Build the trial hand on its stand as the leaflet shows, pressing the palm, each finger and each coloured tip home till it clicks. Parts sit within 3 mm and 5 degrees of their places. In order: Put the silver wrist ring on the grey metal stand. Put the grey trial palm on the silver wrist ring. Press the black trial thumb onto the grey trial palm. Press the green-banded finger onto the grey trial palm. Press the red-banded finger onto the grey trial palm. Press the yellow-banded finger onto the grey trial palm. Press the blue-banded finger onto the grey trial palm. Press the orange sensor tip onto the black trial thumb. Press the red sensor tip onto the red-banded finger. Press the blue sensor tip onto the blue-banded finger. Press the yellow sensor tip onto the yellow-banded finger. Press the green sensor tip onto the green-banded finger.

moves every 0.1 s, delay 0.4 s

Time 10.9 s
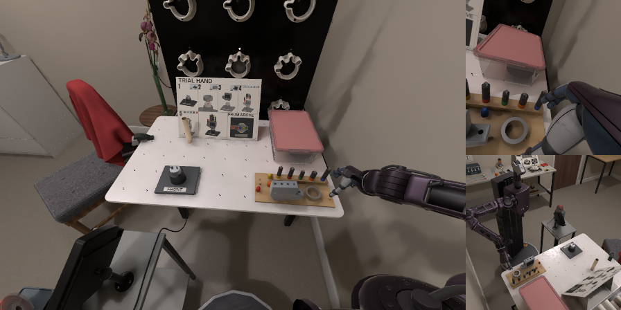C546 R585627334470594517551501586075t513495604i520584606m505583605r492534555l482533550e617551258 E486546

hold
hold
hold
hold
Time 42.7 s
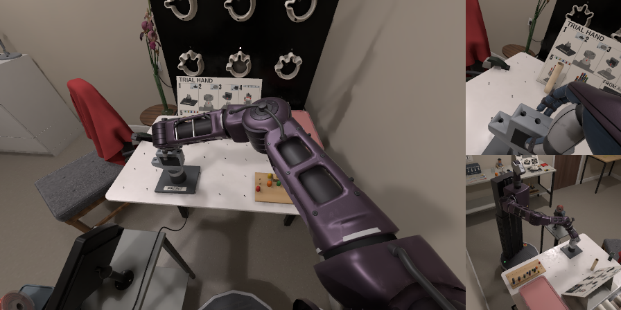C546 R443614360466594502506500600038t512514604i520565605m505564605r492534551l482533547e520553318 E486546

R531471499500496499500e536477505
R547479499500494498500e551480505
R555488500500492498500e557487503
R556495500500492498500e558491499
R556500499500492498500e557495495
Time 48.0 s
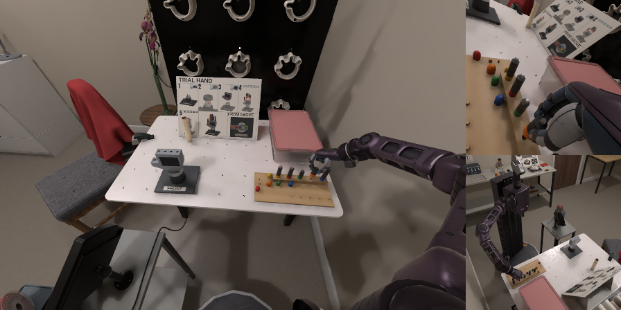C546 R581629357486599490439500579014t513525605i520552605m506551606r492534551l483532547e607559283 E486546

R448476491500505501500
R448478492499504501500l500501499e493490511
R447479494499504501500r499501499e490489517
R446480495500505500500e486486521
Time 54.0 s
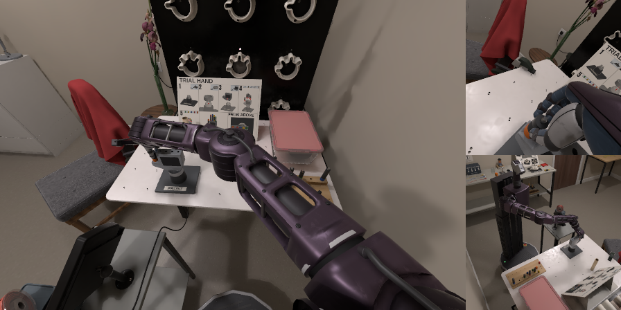C546 R429616361483599497478499597012t513526604i521551605m503550605r491536547l482535543e503565310 E486546

Rt500517494i498492497m502490495
R501498500t500506498i499497499m501497498
R500499500t500499500i500501500m500501500
R500498499t500497500i500503500m499503500
R501486499t500496500i500505500m499505500
R505474499t500492500i500510500m500512500r500499504l501498502
R520470498500502501500t499493500m501510500r500499503l500499502
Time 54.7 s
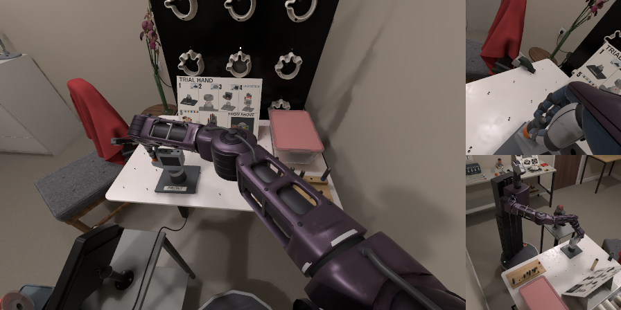C546 R430615360484599496478500598013t513525604i520551605m503550605r491536547l482535543e504565310 E486546

R536474497499503501500t499496500i500505500m502507500r500498506l501498505
R549483497499504502500m502502500r500500503l500499504
R554492496499505502500t500501500r500501503l500500502e557494516
R555497496499506502500m501500500r500500502l500500501e559495510
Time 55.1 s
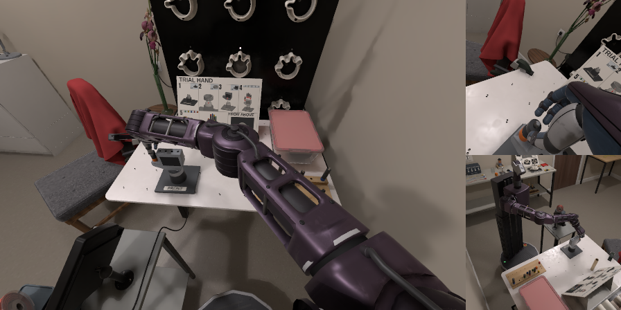C546 R430610360484599497478500598023t513520604i520557605m502555605r491536547l482535543e505562311 E486546

R555499496499505501500r500500502l500500501e555489506
R554502496499505501500e553490502
R554505496499506501500r500500501l500500501e552497498
R555505496499506501500r500499501l501500501e552500494
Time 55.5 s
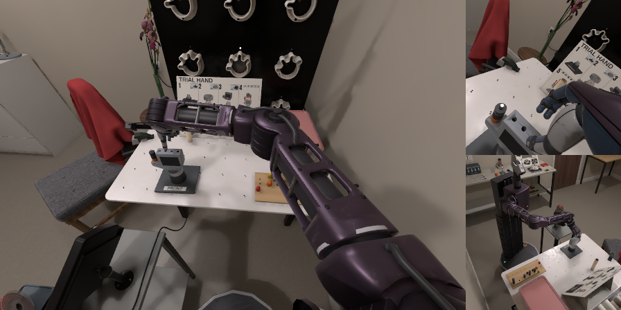C546 R451601359480598498485499599033t513516604i520562605m505562605r491535553l482533548e532557320 E486546

R555506496499505501500
R554507496499505502500
R554508496500506502500l500500501
R553508496500506501500
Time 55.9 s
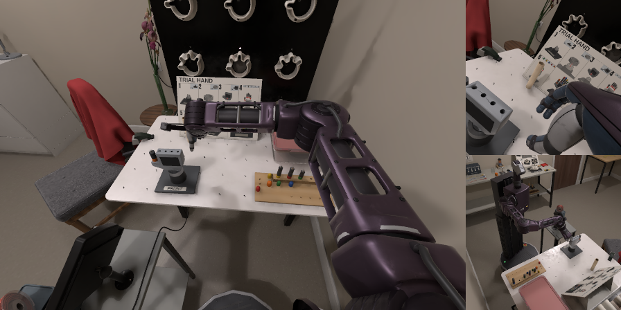C546 R473603359478597499493499600032t513517604i520562605m505562605r491535554l482533549e554556320 E486546

R552509496500505501500e544501478
R552509497500505501500e542503475
R553509497500506502500
R553511497499506502500
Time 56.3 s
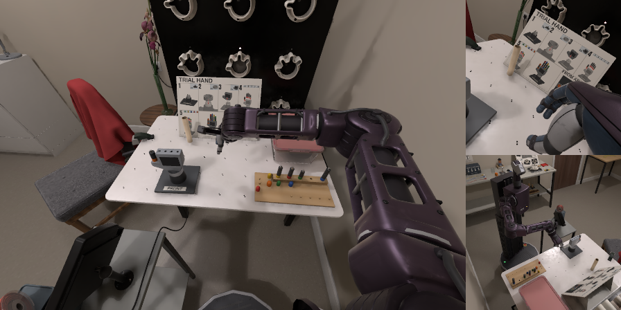C546 R496606358475597501501499600032t513517604i520562605m505562605r491534555l482533550e575558313 E486546

R552511497500505502500
R552512497500505501500
R552512497500506501500
R552513497500506501500
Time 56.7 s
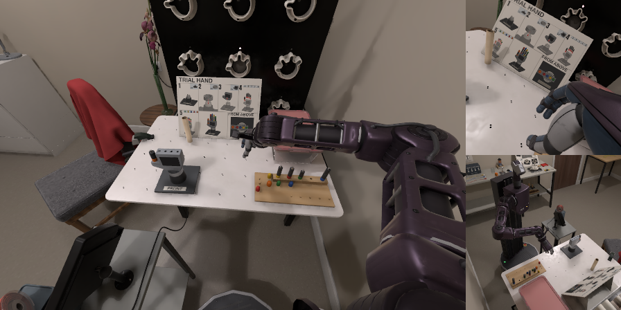C546 R516609358473596503508499600032t513517604i520562605m505562605r491534555l482533550e588560305 E486546

R551514497501506502500
R552515497501506502500
R550516497500505501500
R550519498500505501500
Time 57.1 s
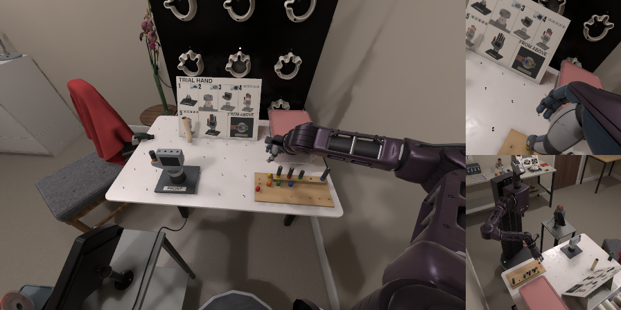C546 R540615357470595505517500599032t513517604i520562605m505562605r491534555l482533550e604561289 E486546

R547521499501505502500
R537523500501504501500
R524523501500503500500
R511515501
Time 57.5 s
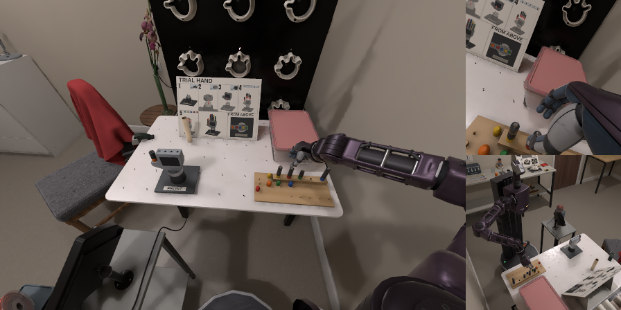C546 R562622357469595508524500597032t513517604i520562605m505562605r491534555l482533550e610561278 E486546

hold
hold
hold
hold
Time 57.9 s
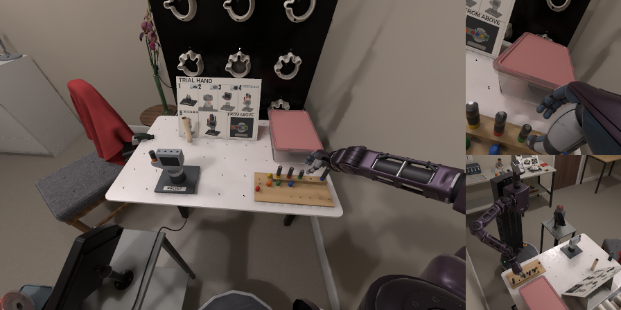C546 R576631357467594510529500596032t513517604i520562605m505562605r491534555l482533550e611562276 E486546

hold
R498499500
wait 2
R499500500
hold
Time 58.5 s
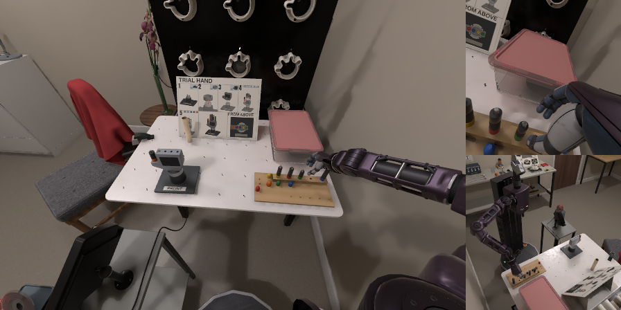C546 R576631357468594510529500596032t513517604i520562605m505562605r491534555l482533550e611562276 E486546

hold
R493510501t500505500i500495500m500496500
R488520502500500501500
R488520503m500496500
R492514502t500504500i500495500m500496500
R495507500t500504500i500495500m500496500
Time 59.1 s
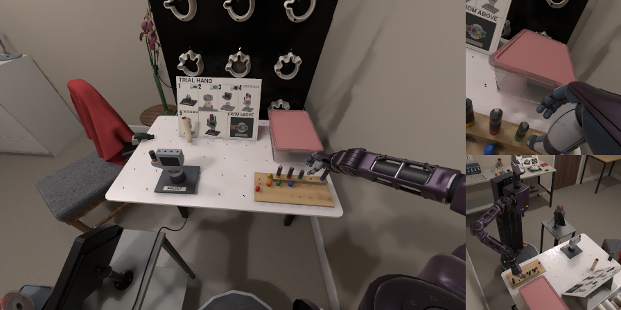C546 R576632358468594510529500596032t513517604i520562605m505562605r491534555l482533550e611562276 E486546

Rt500504500i500495500m500496500
Rt500504500i500495500m500496500
Rt500504500i500495500m500496500
Rt500504500i500495500m500496500
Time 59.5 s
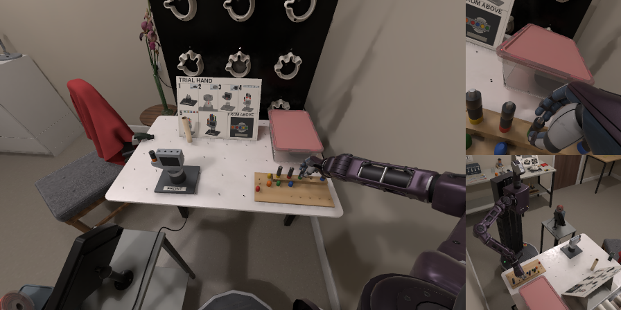C546 R572639359467594510529500596021t513523604i520555605m505557605r491534555l482533550e609565280 E486546

Rt500499500m500495500
Rt500503499i499498499m500499499
Rt501509497i498497498m500498498r500500499l500500498
Rt501515495i498496498m500498498r500500497l501500498
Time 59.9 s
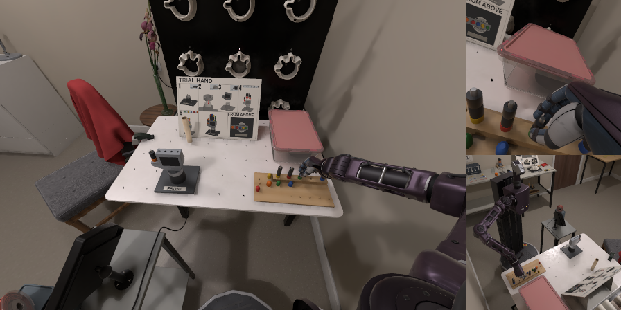C546 R571639359467594510529500596012t513526605i521550606m505552605r491534555l482533550e609566281 E486546

Rm500496499
Rt501511496i499494498m500495498l501501498
R499492500t501512496i499492497m500494497r500500498l501500498
R499478500t501513496m500493497r500500498
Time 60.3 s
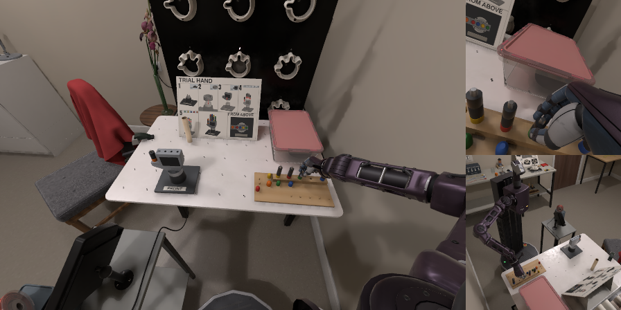C546 R571639359467594510529500596010t513527604i520549605m505551605r491534555l482533549e609566281 E486546

R498463499r500500498l500500498
R496452499r500500498l500500498
R485451500500498500500r500500498
R469458500500495500500r500501498l500500498
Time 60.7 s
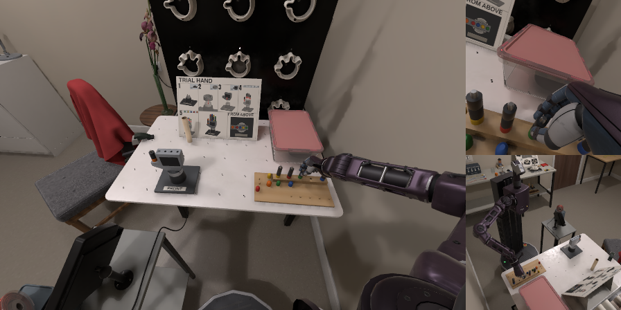C546 R571636359467594510529500596009t513528604i520549605m505551604r492534552l483533547e609564279 E486546

R457468501500492500500e494494514
R451474502500491500500e490495521
R448478502500491500500r500501498l500501499e487497524
R447481501499491500500e485497526
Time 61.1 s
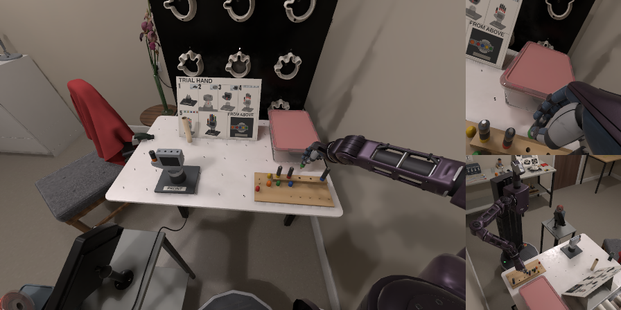C546 R567619359467594510528500596009t513528604i520549605m505551605r492534550l482533545e611560277 E486546

R446482501500490500500
R446484501500490500500
R445485501500491500500
R446486501500491500500
